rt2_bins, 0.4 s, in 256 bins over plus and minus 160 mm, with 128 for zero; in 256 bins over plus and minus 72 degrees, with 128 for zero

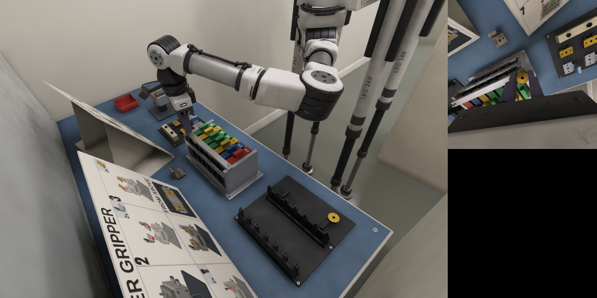R 726 -103 133, 1 0 -100, -26 -97 0, 24. Base. Camera 940 423 535, -39 -62 -68, -77 62 -12

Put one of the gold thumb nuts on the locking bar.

0 128 128 128 128 128 105 215 128 128 128
